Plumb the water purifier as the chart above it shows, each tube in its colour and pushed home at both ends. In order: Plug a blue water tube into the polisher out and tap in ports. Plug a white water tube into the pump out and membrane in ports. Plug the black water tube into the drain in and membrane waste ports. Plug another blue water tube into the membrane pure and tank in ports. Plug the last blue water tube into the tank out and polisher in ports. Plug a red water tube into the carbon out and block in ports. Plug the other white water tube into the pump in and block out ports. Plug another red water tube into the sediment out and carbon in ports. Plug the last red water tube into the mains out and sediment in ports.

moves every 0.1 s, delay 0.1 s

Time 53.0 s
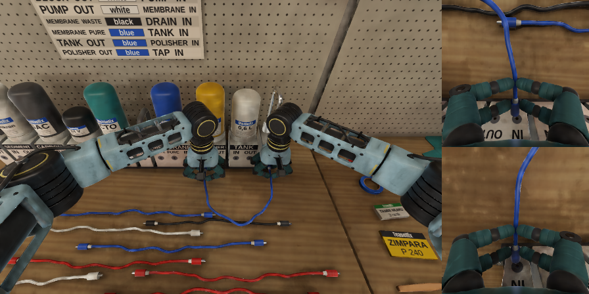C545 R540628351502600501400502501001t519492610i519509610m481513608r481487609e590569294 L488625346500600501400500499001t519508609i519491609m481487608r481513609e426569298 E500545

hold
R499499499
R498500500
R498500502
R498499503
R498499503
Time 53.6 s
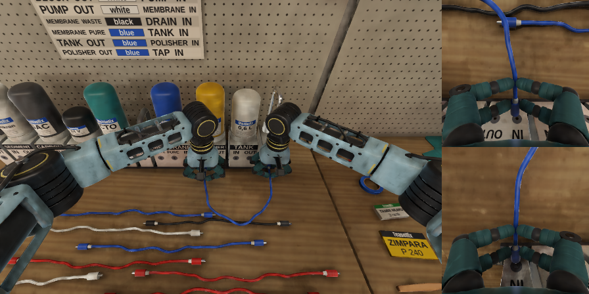C545 R540628351502600501400502501001t519492610i519509610m481513608r481487609e590569294 L488625346500600501400500499001t519508609i519491609m481487608r481513609e426569298 E500545

R499498503
R500499503
R500499503
hold
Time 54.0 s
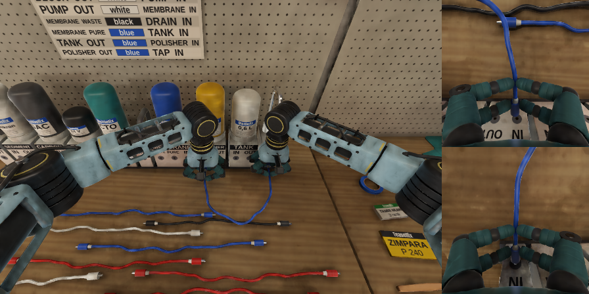C545 R539628353502600501400502501001t519492610i519509610m481512608r481487609e589569295 L488625346500600501400500499001t519508609i519491609m481487608r481513609e426569299 E500545

R499499502
hold
hold
hold
R500500501
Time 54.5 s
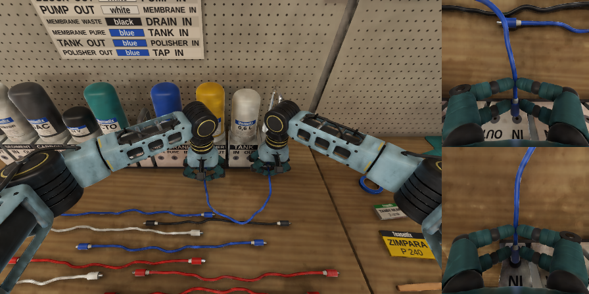C544 R539628353502600502400502501001t519492610i519509610m481512608r481487609e588569295 L488625346500600501400500499001t519508609i519491609m481487608r481513609e426569299 E500545

R500501501
R500502502
R500501503
R500500504
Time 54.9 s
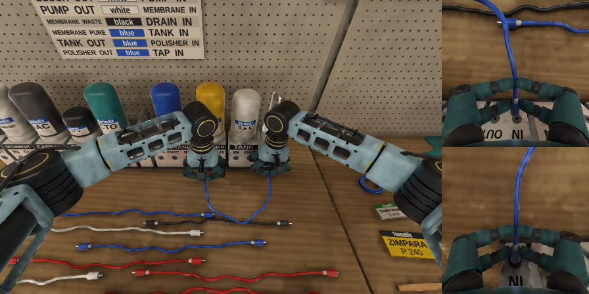C544 R539628354502600502400502501001t519492610i519509610m481512608r481487609e588569296 L488625346500600501400500499001t519508609i519491609m481487608r481513609e426569299 E500545

R500500504
R500500504
hold
hold
hold
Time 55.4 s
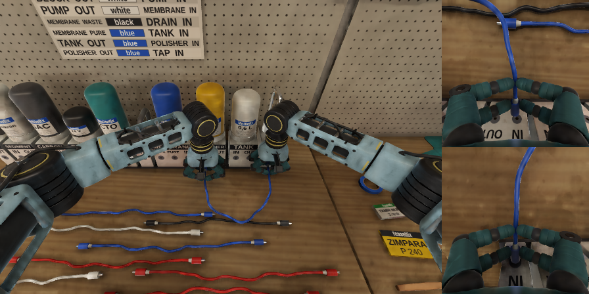C544 R539628355502600502400502501001t519492610i519509610m481512608r481487609e587569296 L488625347500600501400500499001t519508609i519491609m481487608r481513609e426569299 E500545

R500500502500500503500
R500500502500500505500
R500500501500500507500
R500499501499500507500
R499499500499500508500
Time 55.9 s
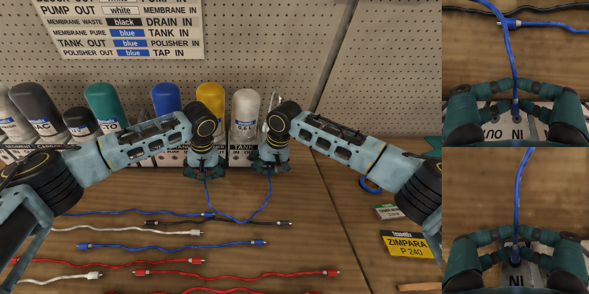C544 R539628355499600502400498501001t519492610i519509610m481512608r481487608e589570295 L488625347500600501400500499001t519508609i519491609m481487608r481513609e426569299 E500545

R499499500499500508500
R499499499500500508500
R500499499500500508500
hold
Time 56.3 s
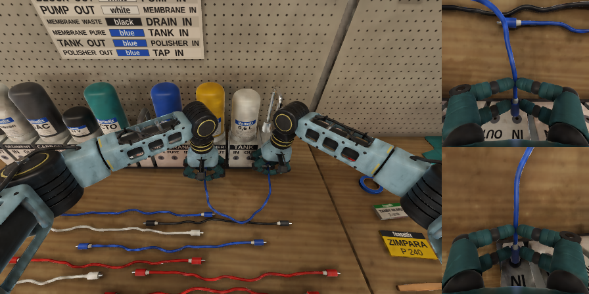C544 R539628354489599502401489501001t519492610i519509610m481512608r481487608e592571293 L488625346500600501400500499001t519508609i519491609m481487608r481513609e426569299 E500545

hold
hold
hold
R499499501
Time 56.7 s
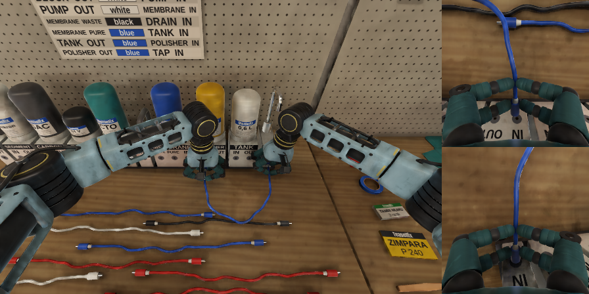C544 R539628354485599502401485501001t519492610i519509610m481512608r481487608e593571292 L488625346500600501400500499001t519508609i519491609m481487608r481513609e426569299 E500545

R499500502
hold
R499500503
hold
hold
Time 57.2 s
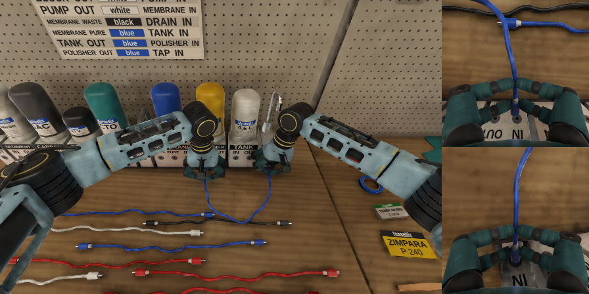C544 R539628355485599502401485501001t519492610i519509610m481512608r481487608e592571293 L488625346500600501400500499001t519508609i519491609m481487608r481513609e426569299 E500545

hold
R500499502
R500498502
hold
R500498503
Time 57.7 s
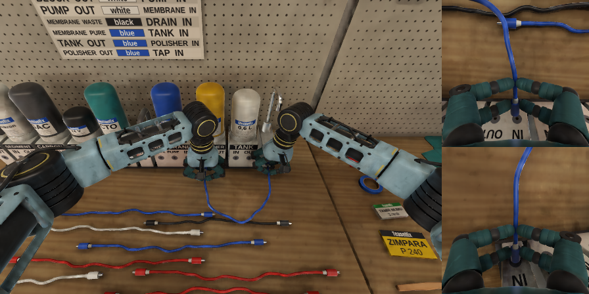C544 R539628355485599502401485501001t519492610i519509610m481512608r481487608e592571293 L488625347500600501400500499001t519508609i519491609m481487608r481513609e426569299 E500545

R500499504
R500499505
hold
R499499504
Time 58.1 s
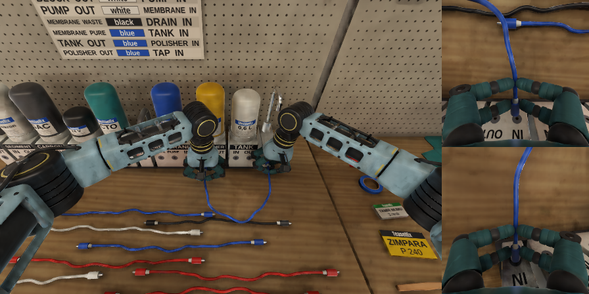C544 R539628355485599502401485501001t519492610i519509610m481512608r481487608e592571293 L488625347500600501400500499001t519508609i519491609m481487608r481513609e426569299 E500545

hold
hold
hold
hold
